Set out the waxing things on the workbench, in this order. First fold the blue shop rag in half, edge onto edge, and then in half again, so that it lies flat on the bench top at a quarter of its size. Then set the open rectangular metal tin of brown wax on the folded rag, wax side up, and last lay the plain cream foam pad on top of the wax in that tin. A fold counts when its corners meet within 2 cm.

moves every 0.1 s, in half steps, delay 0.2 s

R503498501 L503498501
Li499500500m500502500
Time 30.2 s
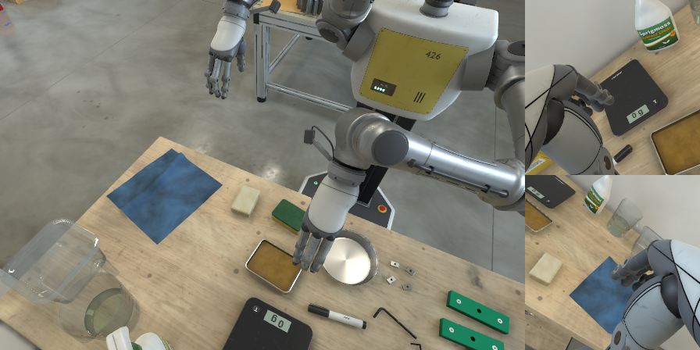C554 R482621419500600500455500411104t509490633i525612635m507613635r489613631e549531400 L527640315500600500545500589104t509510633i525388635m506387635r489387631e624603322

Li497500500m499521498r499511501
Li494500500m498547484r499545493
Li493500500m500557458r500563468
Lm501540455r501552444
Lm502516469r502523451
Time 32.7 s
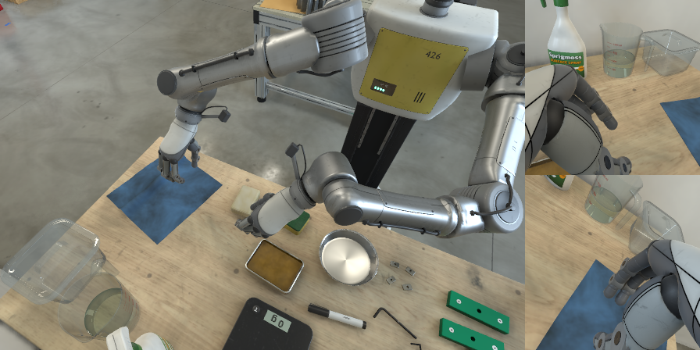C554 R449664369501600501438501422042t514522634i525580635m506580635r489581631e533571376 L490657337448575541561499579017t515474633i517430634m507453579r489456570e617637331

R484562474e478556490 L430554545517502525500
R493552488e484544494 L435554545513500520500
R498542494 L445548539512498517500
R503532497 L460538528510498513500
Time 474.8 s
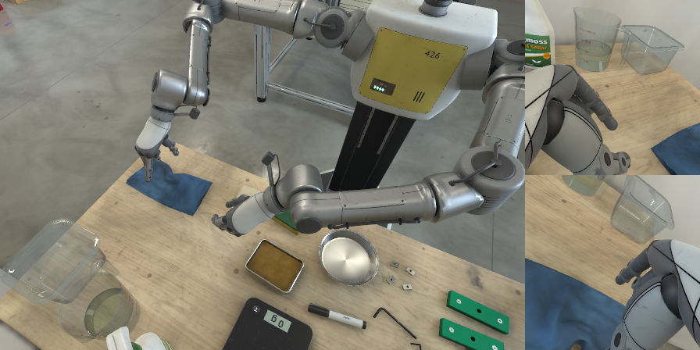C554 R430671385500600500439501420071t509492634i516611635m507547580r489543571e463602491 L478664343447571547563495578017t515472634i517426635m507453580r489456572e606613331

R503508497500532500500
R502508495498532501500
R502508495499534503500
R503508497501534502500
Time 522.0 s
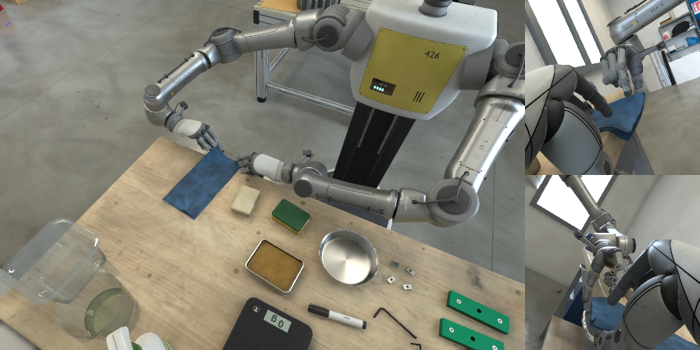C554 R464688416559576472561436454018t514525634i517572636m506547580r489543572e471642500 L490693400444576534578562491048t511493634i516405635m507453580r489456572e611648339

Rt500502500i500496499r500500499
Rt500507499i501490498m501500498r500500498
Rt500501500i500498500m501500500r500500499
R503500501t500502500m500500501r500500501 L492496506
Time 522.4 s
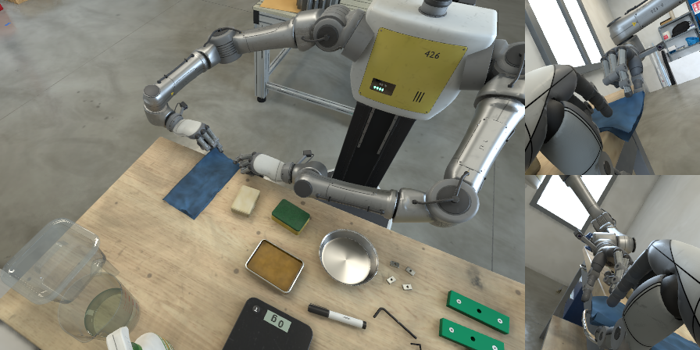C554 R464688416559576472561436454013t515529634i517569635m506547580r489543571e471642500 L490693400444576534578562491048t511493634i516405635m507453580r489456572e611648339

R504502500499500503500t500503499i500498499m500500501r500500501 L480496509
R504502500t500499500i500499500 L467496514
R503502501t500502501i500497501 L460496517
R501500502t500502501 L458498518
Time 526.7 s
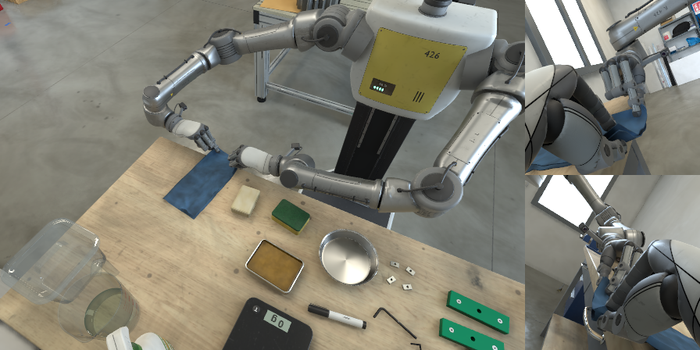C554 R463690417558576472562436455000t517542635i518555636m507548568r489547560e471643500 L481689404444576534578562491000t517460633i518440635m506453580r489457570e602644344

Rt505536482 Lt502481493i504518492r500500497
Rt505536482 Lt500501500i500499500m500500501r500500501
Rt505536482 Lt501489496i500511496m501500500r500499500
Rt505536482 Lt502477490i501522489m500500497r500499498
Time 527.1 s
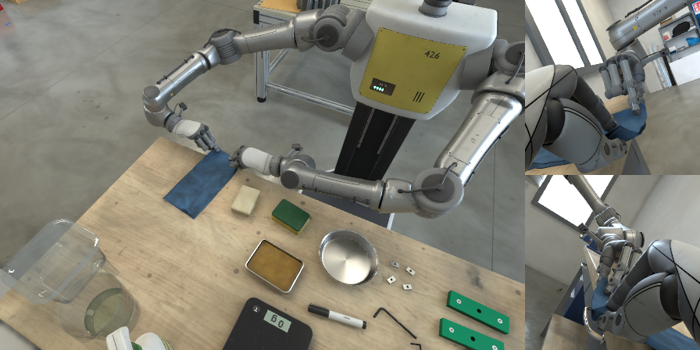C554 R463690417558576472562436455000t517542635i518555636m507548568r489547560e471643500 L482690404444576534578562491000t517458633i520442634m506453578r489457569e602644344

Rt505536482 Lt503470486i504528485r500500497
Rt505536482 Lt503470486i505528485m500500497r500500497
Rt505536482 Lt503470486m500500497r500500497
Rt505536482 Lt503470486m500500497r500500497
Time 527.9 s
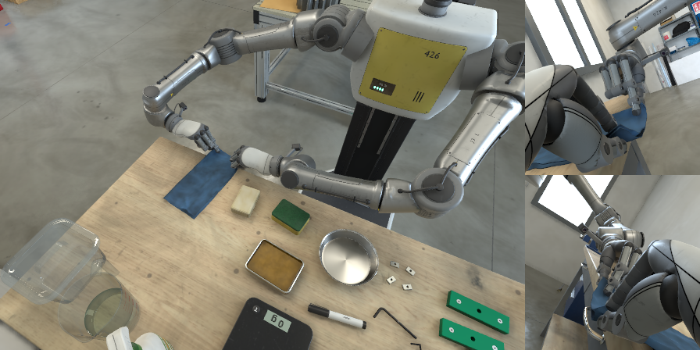C554 R463690417558576472562436455000t517542635i518555636m507548568r489547560e471643500 L482690404444576534578562491000t517458633i519443634m507453572r489456564e602644344

Rt505536482 Lt503469485m500499498r500499498
Rt505536482 Lt503469485m500499498
Rt505536482 Lt503469485
Rt505536482 Lt503469485
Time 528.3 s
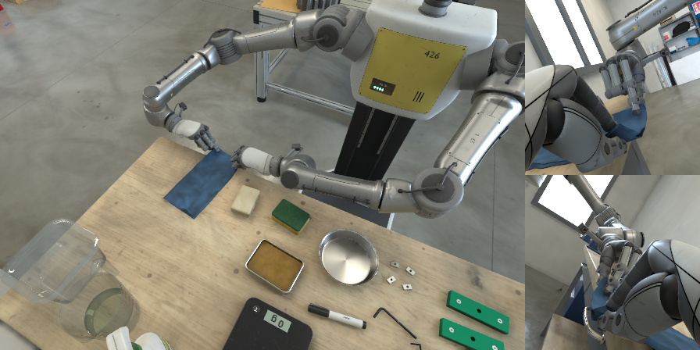C554 R463690417558576472562436455000t517542635i518555636m507548568r489547560e471643500 L482690404444576534578562491000t517458633i519443635m507452568r489454560e602644344

Rt505536482 Lt503469485
Rt505536482 Lt503469485
Rt505536482 Lt503469485
Rt505536482 Lt503469485
Rt505536482 Lt503469485
Rt505536482 Lt503469485
Rt505536482 Lt503469485
Rt505536482 Lt503469485
Rt505536482 Lt503469485
Rt505536482 Lt503469485
Rt505536482 Lt503469485
Rt505536482 Lt503469485
Rt505536482 Lt503469485
Rt505536482 Lt503469485
Rt505536482 Lt503469485
Rt505536482 Lt503469485
Rt505536482 Lt503469485
Rt505536482 Lt503469485
Rt505536482 Lt503469485
Rt505536482 Lt503469485
Rt505536482 Lt503469485
Rt505536482 Lt503469485
Rt505536482 Lt503469485
Rt505536482 Lt503469485
Rt505536482 Lt503469485
Rt505536482 Lt503469485
Rt505536482 Lt503469485
Rt505536482 Lt503469485
Rt505536482 Lt503469485
Rt505536482 Lt503469485
Rt505536482 Lt503469485
Rt505536482 Lt503469485
Rt505536482 Lt503469485
Rt505536482 Lt503469485
Rt505536482 Lt503469485
Rt505536482 Lt503469485
Rt505536482 Lt503469485
Rt505536482 Lt503469485
Rt505536482 Lt503469485
Rt505536482 Lt503469485
Rt505536482 Lt503469485
Rt505536482 Lt503469485
Rt505536482 Lt503469485
Rt505536482 Lt503469485
Rt505536482 Lt503469485
Rt505536482 Lt503469485
Rt505536482 Lt503469485
Rt505536482 Lt503469485
Rt505536482 Lt503469485
Rt505536482 Lt503469485
Rt505536482 Lt503469485
Rt505536482 Lt503469485
Rt505536482 Lt503469485
R504496500t505536482 L505496502t503469485
R510488509t505536482 L508488509t503469485
R514478518502502499500t505536482 L514480518t503469485
R522470530508508499500t505536482e509474542 L522472532501498497500t503469485
R526466535517516499500t505536482e516470558 L527468536505496491500t503469485
R524464531523522499500t505536482e519468559 L522464532507494486500t503469485
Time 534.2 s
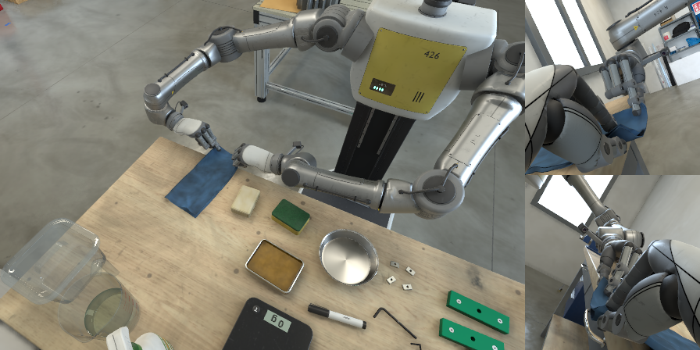C554 R464687419558577472561436453000t517542635i518555636m507548568r489547560e472639506 L483687406445576534579561491000t517458633i519443635m507452568r489454560e604647343

R517464519525524498500t505536482e515472546 L515464520511490485500t503469485
R505466502524526496500t505536482e511478530 L502466504513486484500t503469485
R497470488526526495500t505536482e508488518 L494470492514484481500t503469485
R493470483526526495500t505536482e501486508 L489470485514484481500t503469485
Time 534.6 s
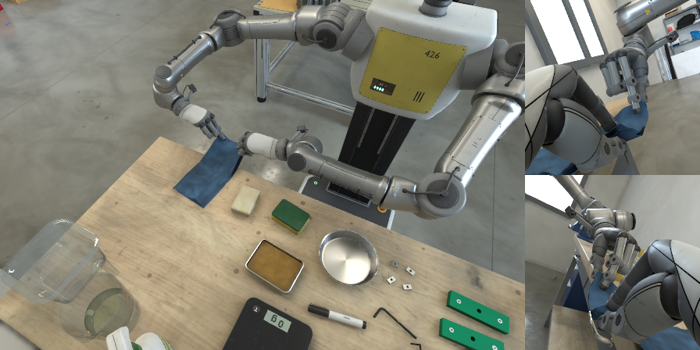C554 R468680424555581477552446434000t517541635i518555636m507548568r489547560e476632517 L487680411450579536584554500000t517458633i519443635m507452568r489454560e605649344

R490470482524526496500t505536482e501484506 L490472482514482481500t503469485
R490470482525526498500t505536482e494468502 L489470481514482481500t503470485
R489472481527526497500t505536482 L489472481514482483500t503470485
R488474477524528494500t505536482 L486476478517480484500t503470485
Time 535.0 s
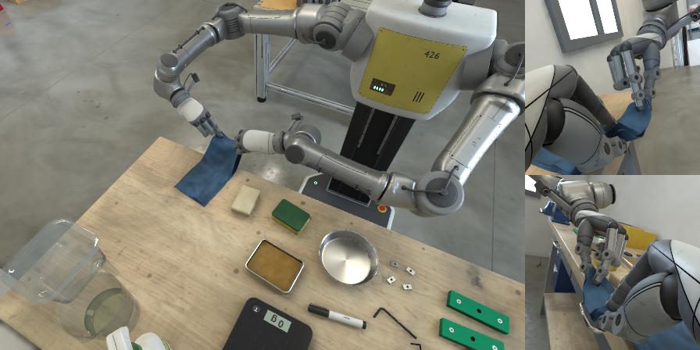C554 R466675421554582482538457418000t517541635i518555636m507548568r489547560e476629519 L485675408456581538590542514000t517457633i519443635m507452568r489454560e603646344

R484476472522530491500t505536482 L484476472518480486500t503470485
R481480471519530489500t505536482e489478485 L482478468518480486500t503470485
R480482469519528489500t505536482e492492486 L481480467519478488500t503470485
R480484467519530488500t505536482e488482483 L481484467519478489500t503470485
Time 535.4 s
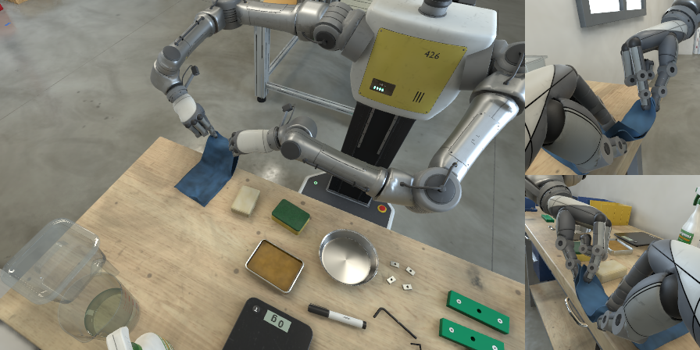C554 R462670415555582487516474405000t517542635i518555636m507548568r489547560e473618517 L481670403461581543591526533000t517457633i519443635m507452568r489454560e599643346

R478484468519530488500t505536482 L481486467518478490500t503470485
R481486471516526491500t505536482 L483488470515480489500t503470485
R485486476512520493500t505536482 L485486476512484493500t503470485e485478506
R491490484508516494500t505536482 L490490482508488494500t503470485e489472500
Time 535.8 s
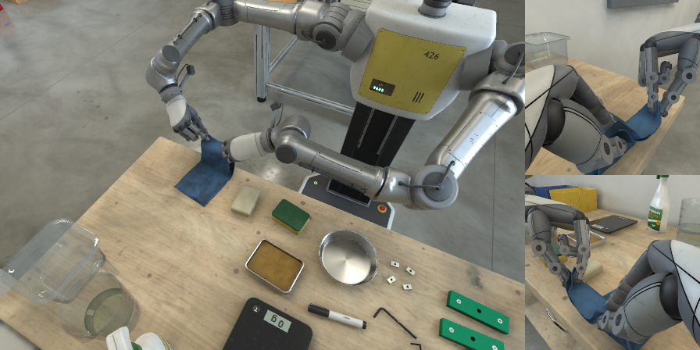C554 R457667408560579487494488401000t517542635i518555636m507548568r489547560e471612512 L476667396460578549586513549000t517457633i518443635m507452568r489454560e597642347

R494492492507512497500t505536482 L495492489506492498500t503470485e490474498
R499496498t505536482 L500496496504496498500t503470485
Rt505536482 L503496497t503470485
Rt505536482 Lt503470485
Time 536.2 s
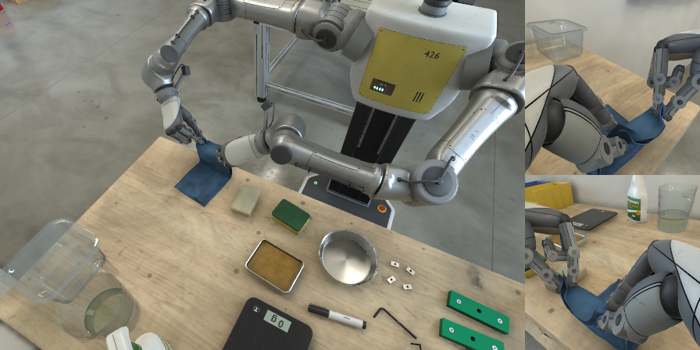C554 R455665405562577486484494401000t517542635i518555636m507548568r489547560e470609511 L474666392460576550583507556000t517457633i518443635m507452568r489454560e596638347

Rt505536482 Lt503470485
Rt505536482 Lt503470485
Rt505536482 Lt503470485
Rt505536482 Lt503470485
R503498501t505536482 Lt503470485
R498500494503504497500t505536482 L500502496504496498500t503470485
R493504488508510492500t505536482 L494506487507492497500t503470485
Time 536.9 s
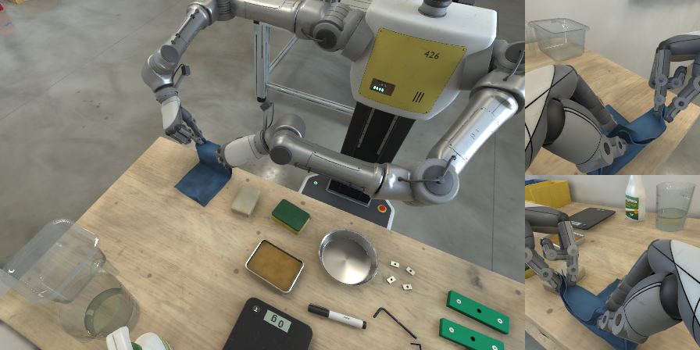C554 R455665405561578486483495402000t517542635i518555636m507548568r489547560e470608510 L474665392460576551582506557000t517457633i518443635m507452568r489454560e596637346

R485508480511514491500t505536482 L491508478512488497500t503470485e492496506
R481510476515516489500t505536482 L486510471515484496500t503470485e491486504
R479512472516520487500t505536482 L484514468519482494500t503470485e488480503
R478516470517522484500t505536482 L484516468521480493500t503470485e487480506
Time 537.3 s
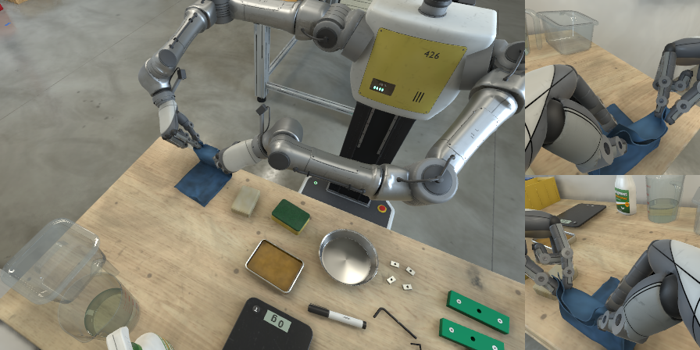C554 R452667401566574486475504403000t517542635i519555636m507548568r489547560e468610506 L471667388458573553577499563000t517457633i518443635m507452568r489454560e595637347

R478520470518522486500t505536482 L484518468520480496500t503470485e487482506
R478522470518522486500t505536482 L485520470520482496500t503470485e484484509
R478524470516520487500t505536482 L484524468517484495500t503470485e484490513
R478526470516516487500t505536482 L482526468515484496500t503470485e482494519
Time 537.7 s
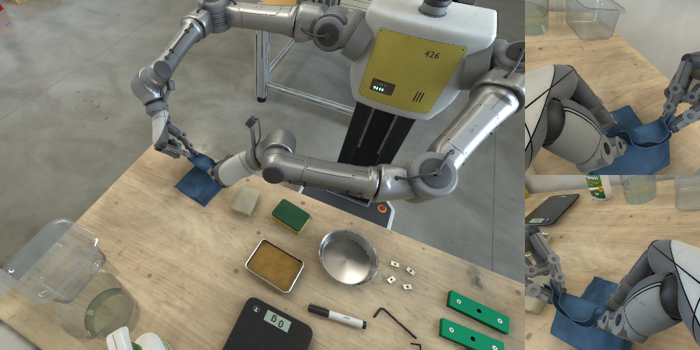C554 R447672394572568485462520410000t517542635i519555636m507548568r489547560e465615499 L467672381453567558568485572000t517457633i518443635m507452568r489454560e593633347

R479530472514514487500t505536482 L483530470514484496500t503470485e481498521
R481532471514514487500t505536482 L486532471512486497500t503470485e483504522
R483530477513512490500t505536482 L488530477510488498500t503470485e482502523
R488524481510510493500t505536482 L491524480510490498500t503470485e481500521
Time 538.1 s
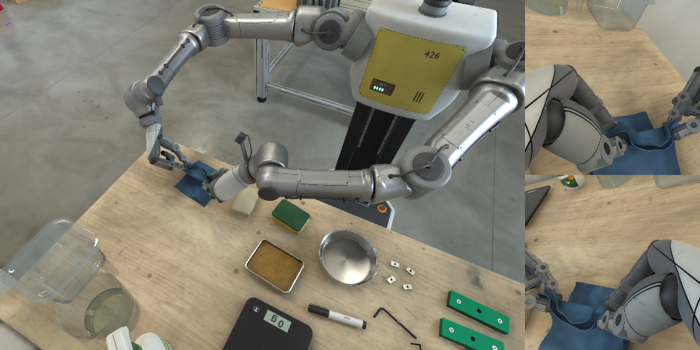C554 R442678387577561484456534417000t517542635i519555636m507548568r489547560e463622489 L462678374449562560559475577000t517457633i518443634m507452568r489454560e590632350

R493516488507508495500t505536482 L496514485508492499500t503470485e484502518
R496510491505506496500t505536482 L499510492504494498500t503470485e487504516
R500504496504504498500t505536482 L501504497t503470485e490502513
Rt505536482 Lt503470485
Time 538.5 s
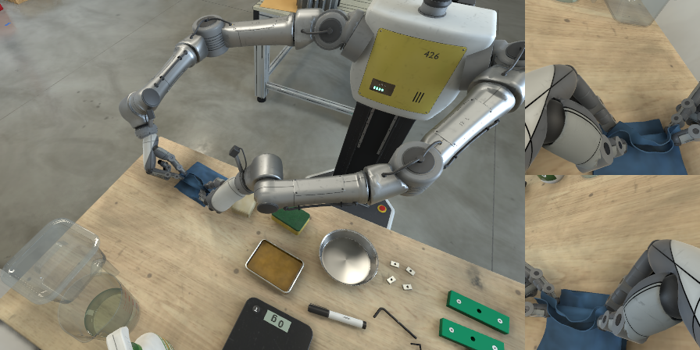C554 R440682384579558483453541422000t517542635i519555636m507548568r489547560e462626485 L460682371446559560555470578000t517457633i518443634m507452568r489454560e588632352

Rt505536482 Lt503470485
Rt505536482 Lt503470485
Rt505536482 Lt503470485
Rt505536482 Lt503470485
R502500499t505536482 L503500501503500501500t503470485
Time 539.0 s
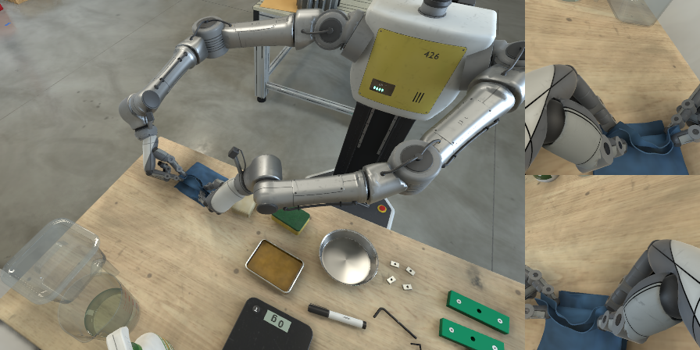C554 R440683384579558483452542423000t517542635i519555636m507548568r489547560e462626484 L460683370446559560554470579000t517457633i518443634m507452568r489454560e587631353

R501504497t505535483 L502502499t503470485
R501506497t504528487i505473486m500500502r500499502 L503504497t503476490i504523489m500500502r500500502e489502511
R499504498t502515495i502488495m500499507r500499505 L503504497t501490497i501509497m500500505r500501506e491496510
R499502498t500501499i499503499m500500508r500497509 L503502497t499504501i499495501m500501510r500504508e491500510
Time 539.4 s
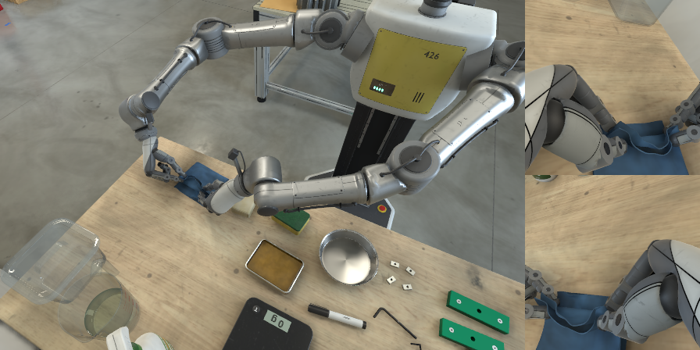C554 R439684383579558483452542423000t517542635i519555636m507548568r489547560e462627483 L460684370446558561554469578000t517457633i518443634m507452568r489454560e587633354

R498500496i499502500m500500507r500498506 L501500497t499503501m500501506r500503507e492502512
R498498494t499497500i498504500m499500506r500499505 L500496496t499507501i499492501m500500503r500501505e492502512
R498496494499500503500t500498500i499503500r500499503 L501496493497498503500t499503500i499497500m500500502r500499503e494498507
R498496494t499495500i499505499 L501498493495498504500t499504500i499496500e492498508
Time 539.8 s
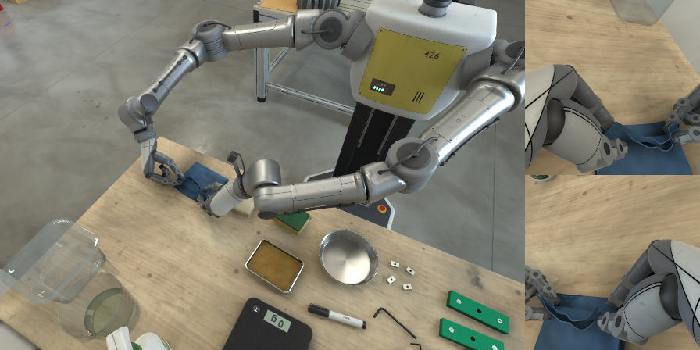C554 R438685382579558483452542423000t517542634i517559636m507548577r489544568e462628482 L459685369446558561554469578000t517460634i517439635m507453576r489457569e586631354

R497496493497502503500t500499500i500501500 L501496491t500501500i500499500m500500502e491498510
R493496490t500497500i500503500 L500494489496500502500t499504500i499496500m500500502e492504512
R490496491499502503500t499495500i499506500 L499494487495498504500t499506500i499493500
R489496489500502504500t499491500i499509500 L498496486495498504500
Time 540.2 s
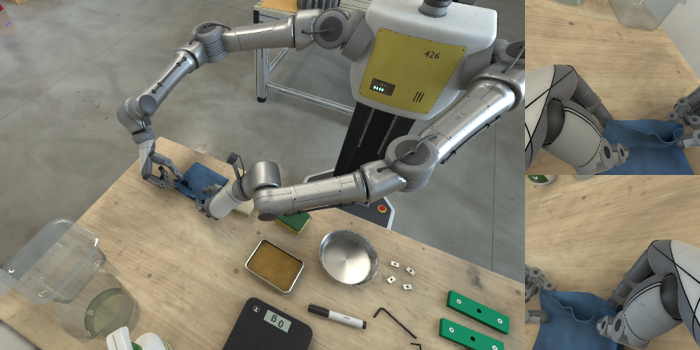C554 R437684380578560481451540423001t516538634i517563636m506548580r489543571e462629480 L458684366444559559554472579005t516465634i517434635m507453579r489456571e585630355

R492496491498500505500 L501496487i500496500
R494494492 L502494490496500502500
R496494495499502503500 L501494493495498504500
R499494498499502503500 L503494497
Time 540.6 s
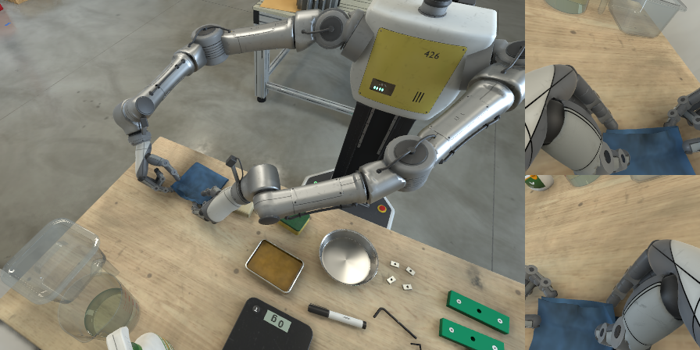C554 R434684378577561481450538422013t515530634i517571635m506548580r489543571e462629477 L457684363443560557554475580013t515470634i517429635m507453580r489456571e585630355

hold
L505496502
hold
R503498501t500501500
R501498497509498501500
